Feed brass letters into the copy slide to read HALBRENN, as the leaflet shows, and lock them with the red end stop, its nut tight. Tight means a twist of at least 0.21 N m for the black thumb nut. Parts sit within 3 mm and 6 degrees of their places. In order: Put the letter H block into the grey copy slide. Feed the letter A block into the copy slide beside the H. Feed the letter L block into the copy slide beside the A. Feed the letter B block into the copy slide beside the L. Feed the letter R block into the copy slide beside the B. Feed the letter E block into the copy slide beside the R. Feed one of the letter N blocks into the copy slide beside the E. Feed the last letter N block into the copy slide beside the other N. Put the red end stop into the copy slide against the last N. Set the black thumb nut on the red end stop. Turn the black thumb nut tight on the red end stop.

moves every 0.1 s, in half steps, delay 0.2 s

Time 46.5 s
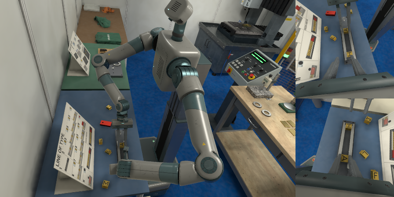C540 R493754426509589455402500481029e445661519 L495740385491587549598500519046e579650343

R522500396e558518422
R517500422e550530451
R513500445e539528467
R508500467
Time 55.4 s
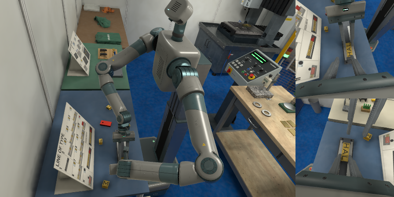C540 R498754405509587451402500481029e453662506 L495740385491587549598500519046e579650343

R502498498500500500516
hold
hold
hold
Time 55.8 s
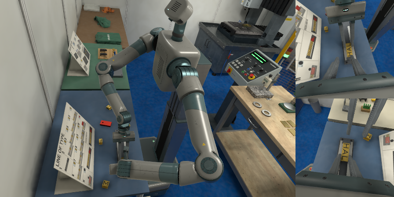C540 R498754405509587452402500481029e453662506 L495740385491587549598500519046e579650343

hold
hold
hold
hold
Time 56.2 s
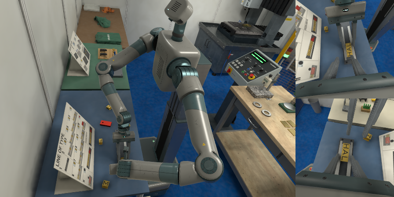C540 R498754405509587452402500481045e453662506 L495740385491587549598500519046e580650343

hold
hold
hold
hold
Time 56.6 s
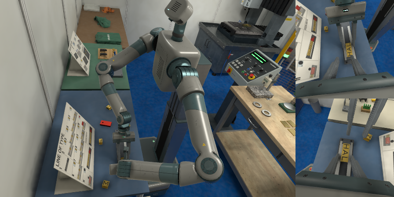C540 R498754405509587452402500481045e453662506 L495740385491587549598500519046e580650343

R501468515
R502442533
R501438569500498500500e455462544
R502460606502496500500e451474566
R501484631504494501500e451488584
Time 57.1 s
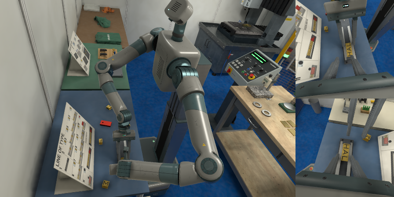C540 R498748408509587452402500481045e449659510 L495740385491586549598500519046e579650343

R503498641e455498595
R503504643504494501500
R505506644504494499500
R503508643504494499500e470500604
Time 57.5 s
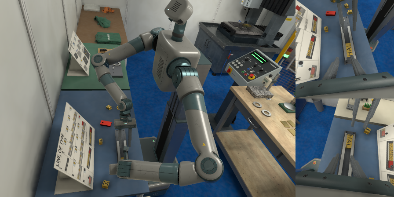C540 R498745430510588453402499478045e440658526 L494740385491587549598500519046e579650343

R503508643504494499500e475500605
R503506643504494501500
R503506641506496501500e491520629
R504506635504496501500e507536640
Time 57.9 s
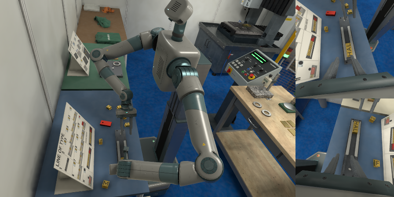C540 R498746454512589455403500475045e435658546 L495740385490587549598500519046e580650343

R503504619504496501500e514536635
R504502582e513520592
R502500541502498500500e506506542
hold
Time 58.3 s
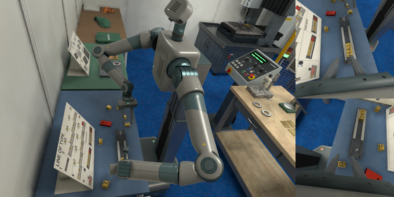C540 R498747476512590457404500472045e437664569 L495740385490587549598500519046e580650343

hold
hold
R500516502
R498530502
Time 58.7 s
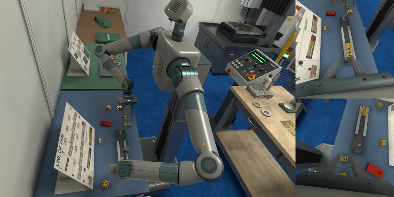C540 R498748479512590458404500472045e437664570 L495740385491586549598500519046e580650343

R500542502e518532510
R500540500e523540517
R500532500e521536516
R502522500e514524511
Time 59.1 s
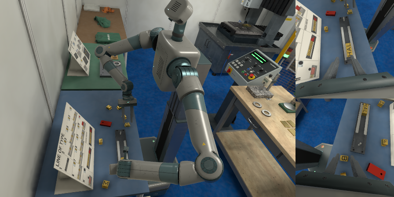C540 R498753479512590458404500472045e440669572 L495740385491587549598500519046e579650343

R502510502
R502504502
hold
hold
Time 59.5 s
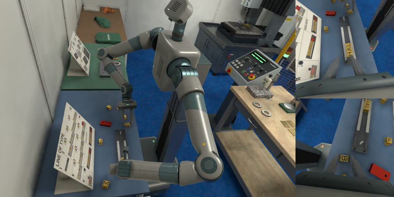C540 R498757479512590458404500472045e442672573 L495740385491587549598500519046e580650343

R502498502500500500473
hold
hold
hold
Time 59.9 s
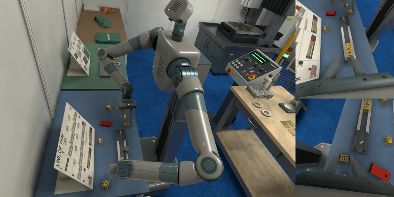C540 R498757479512590458404500472029e442672573 L495740385491587549598500519046e580650343

R500484500
R500460498
R496440479500502500500
R489436451500504500500e475464448
R481448421500506500500e478470422
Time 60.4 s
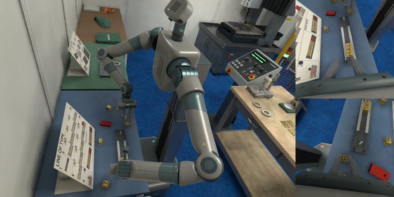C540 R498753478512590458404500472029e440670572 L495740385491587549598500519046e580650343

R476466404500508500500e485476409
R474482393500508500500e494488407
R474492391498510500500e502494409
R478506404498508502500e507502420
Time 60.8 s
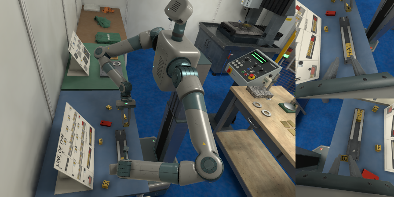C540 R494745465511590458403501475030e438665557 L495740385491587549598500519046e580650343

R482522427498508502500
R488528455
R494520480
hold
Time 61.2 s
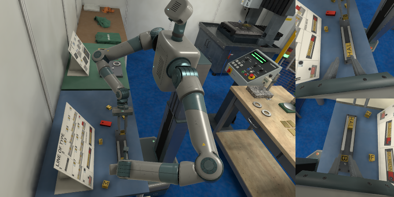C540 R490747448509590458402500480030e439667546 L495740385491587549598500519046e579650343

hold
hold
R502508502
R502518502
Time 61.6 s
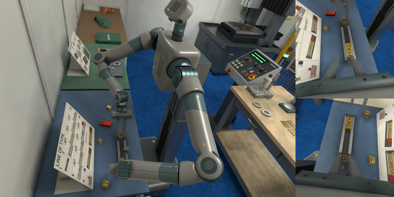C540 R489749447508590457402500481030e440668546 L495740385491587549598500519046e580650343

R502524502
R502522502
R502516502
R502510500
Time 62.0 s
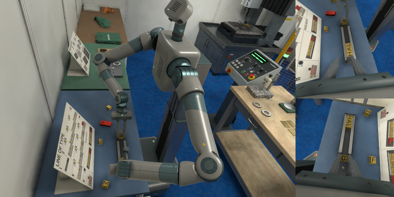C540 R489752447508590457402500481030e441670546 L495740385491587549598500519046e580650343

R503504494
R504500489
R506500479
R508500469
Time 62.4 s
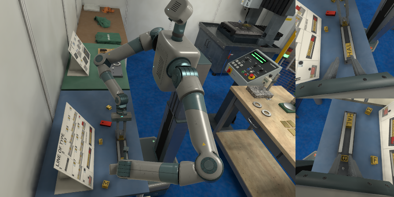C540 R490754446509590457402500481030e442671545 L495740385491587549598500519046e580650343

R512500451e510498447
R515500434e516498430
R520500410e526498409
R523500392e536502399
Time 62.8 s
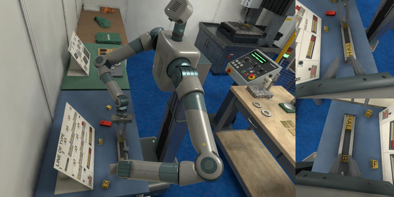C540 R491754440509590457402500481030e444671537 L495740385491587549598500519046e580650343

R523500390e540502400
R521500400e540502412
R517500424
R512500447
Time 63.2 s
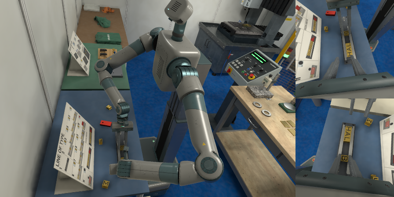C540 R494754422508590458402500480030e450671520 L495740385491587549598500519046e579650343

R508500469
R505498483
R504498491
hold
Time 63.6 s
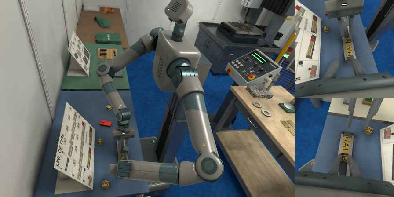C540 R496754412509590457402500481030e453671514 L495740385491587549598500519046e579650343

hold
R502498498500500500516
hold
hold
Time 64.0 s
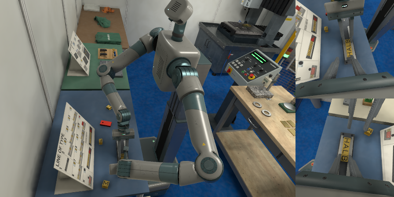C540 R496754411509590457402500481031e453671513 L495740385491587549598500519046e579650343

hold
hold
hold
hold
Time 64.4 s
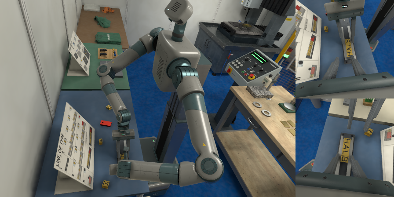C540 R497754411509590458402500480046e453671513 L495740385491587549598500519046e580650343

R494468509498504500500
R484444519498510500500
R460438547498522500500
R436458575498534500500e459490576
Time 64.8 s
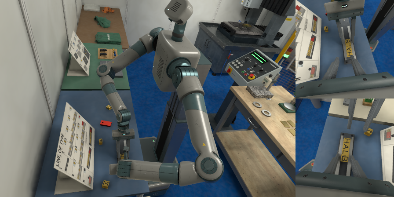C540 R496752412508590457402500482046e452669515 L495740385491587549598500519046e580650343

R418478596498542500500
R413492603498544500500
R413500603498546500500
R413500603498546502500e481518606
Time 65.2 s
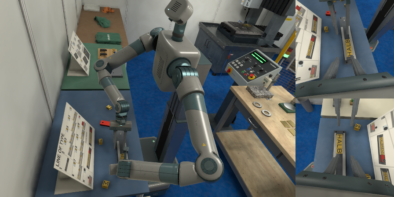C540 R485745424500589455400500502046e445669531 L495740385491587549598500519046e579650343

R413500603500546502500e486514603
R412502605500546502500e490510602
R412502605500546502500e496510603
R410502605498546502500e499508602
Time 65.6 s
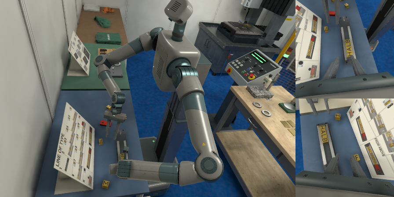C540 R469745442487589456404500529046e442672550 L495740385490587549598500519046e580650343

R410502605498546502500e502504596
R407500602498546502500
R404500597500546502500
R398502592500546502500
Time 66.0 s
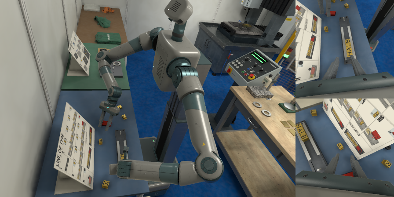C540 R453746460475588460416501554046e442673568 L495740385491587549598500519046e580650343

R392502585500546502500e506494562
R385504577499546504500e503490549
R378504562499544504500e499486528
R375504545500540502500e496488509
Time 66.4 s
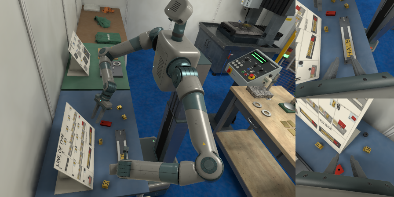C540 R435746475465588468434500575046e443673580 L495740385490587549598500519046e580650343

R379504523500534502500e492490488
R393502508500528502500e490494476
R431502501500518502500e492496476
R467498500
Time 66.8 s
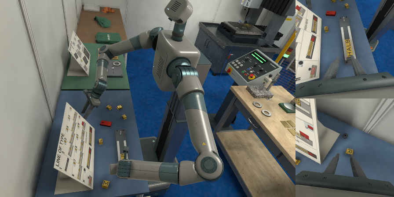C540 R413747482457588477453500588046e442671580 L495740385491587549598500519046e580650343

hold
hold
R502498502
R502502502
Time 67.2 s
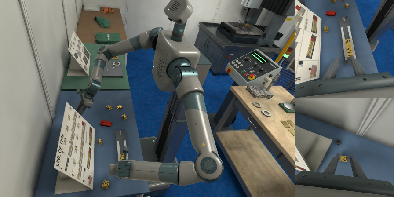C540 R407747482456587480459500591046e442670579 L495740385491587549598500519046e580649343

R500514500
R500528500
R500538500
R500540502
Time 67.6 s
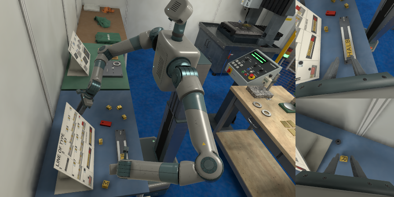C540 R407749482455587480459500591046e442671578 L495740385491587549598500519046e580649343

R502532500
R502520500
R502510502
hold
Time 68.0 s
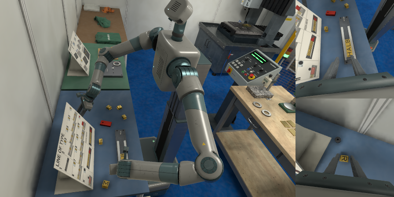C540 R407755481456587480459500591046e444675577 L495740385491587549598500519046e580649343

hold
R502498502
R502498502500500502473
hold
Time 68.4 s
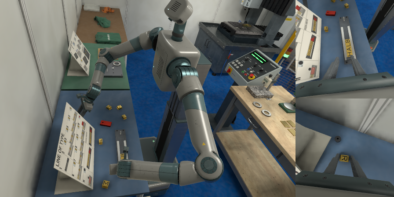C540 R406756482455587480459500591046e444675577 L495740385491587549598500519046e580649343

hold
hold
R506482501498498500500
R512454500498494500500
R529434499500486500500e482464521
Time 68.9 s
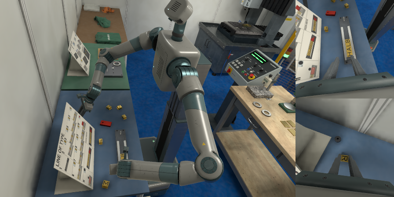C540 R407756482455587480458500591029e444675577 L495740385491587549598500519046e580649343

R553436500500472500500e482460529
R573454500500462500500
R586474500500456498500
R588486499500454500500
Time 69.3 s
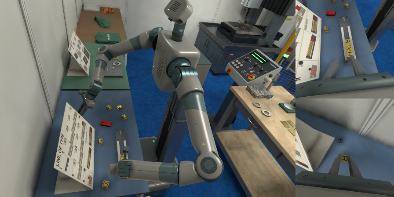C540 R412747481457587475449500586029e442669582 L495740385491587549598500519046e580649343

R589494495500454500500
R591496491500454500500e499488516
R592498485500454498500e495486505
R594496478500454498500e493488495
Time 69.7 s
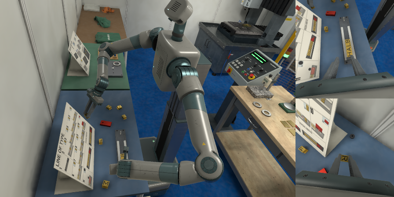C540 R427745480465587464428499569029e442668588 L495740385491587549598500519046e580650343

R597496472500456498500e491494484
R599496462498456500500e489496471
R603496455498454500500
R604496447500454500500
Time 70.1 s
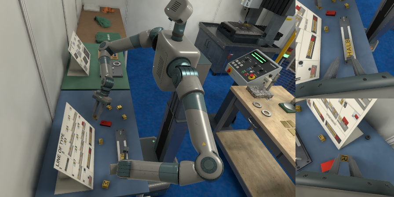C540 R444744476477587457412500547029e441666585 L495740385491587549598500519046e580650343

R607496441500454498500
R606496435500454500500e486498416
R608496429500454500500e488496406
R610496426500454500500e490496396
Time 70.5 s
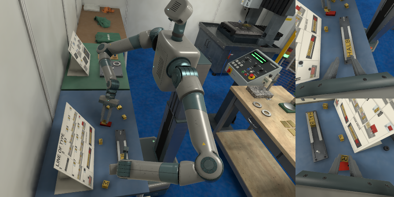C540 R462744466490587452402500521029e439667575 L495740385491587549598500519046e580650343

R611498424500456498500e495496391
R601508432500460500500e501500398
R582524447498468500500e510508416
R556530466498478500500e511512445
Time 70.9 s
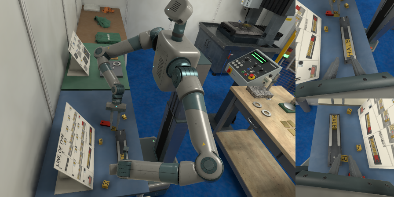C540 R481744453503587451400500494029e438667556 L495740385491587549598500519046e580650343

R529522485e507510473
Re502502488
R504500503500498500500
hold
